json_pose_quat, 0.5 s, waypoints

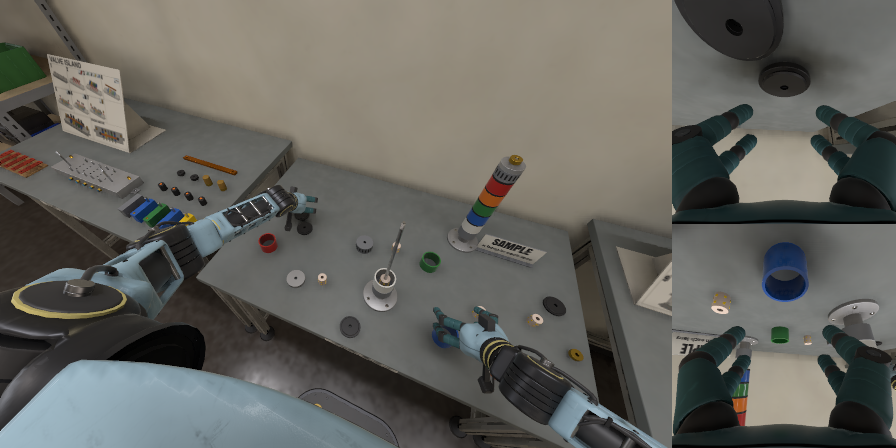R 419 -147 112, 62 29 -73, -42 91 0, 80, tips 18 -48 131, 19 48 131, -19 48 131, -19 -48 131. L 645 400 52, 67 14 -73, -21 98 0, 61, tips 18 39 123, 19 -38 124, -19 -38 124, -19 38 124. Base. Camera 123 31 709, 57 26 -78, 41 -91 0
{"right": {"position": [0.419, -0.147, 0.112], "rotation": [0.358, -0.201, 0.908, 0.080], "gripper": 0.080, "thumb": [0.018, -0.048, 0.131], "index": [0.019, 0.048, 0.131], "middle": [-0.019, 0.048, 0.131], "ring": [-0.019, -0.048, 0.131]}, "left": {"position": [0.645, 0.400, 0.052], "rotation": [0.365, -0.097, 0.925, 0.036], "gripper": 0.061, "thumb": [0.018, 0.039, 0.123], "index": [0.019, -0.038, 0.124], "middle": [-0.019, -0.038, 0.124], "ring": [-0.019, 0.038, 0.124]}, "base": [0.000, 0.000, 0.000]}

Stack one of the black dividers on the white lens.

{"right": {"position": [0.420, -0.147, 0.112], "middle": [-0.019, 0.047, 0.131], "ring": [-0.019, -0.047, 0.131]}, "left": {"position": [0.648, 0.400, 0.023], "rotation": [0.373, -0.096, 0.922, 0.039], "gripper": 0.062, "thumb": [0.018, 0.039, 0.122], "index": [0.019, -0.039, 0.122], "middle": [-0.019, -0.039, 0.122], "ring": [-0.019, 0.039, 0.122]}}
